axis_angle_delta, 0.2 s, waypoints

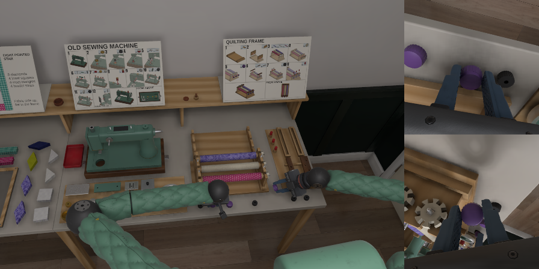R 630 -167 83, 27 59 -76, -83 -25 -49, 28. L 596 132 36, 21 0 -98, 0 100 0, 29. Base. Camera -58 310 1391, 61 -10 -78, -11 -99 4

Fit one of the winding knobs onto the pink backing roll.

right position: 1.5 -1.6 0.2; rotation: 1.00 -0.01 0.00 9.6; gripper: 0.1
left position: 0.1 -0.2 -0.1; rotation: -0.40 -0.15 -0.90 0.2; gripper: 1.9
base: 0.0 0.0 0.0
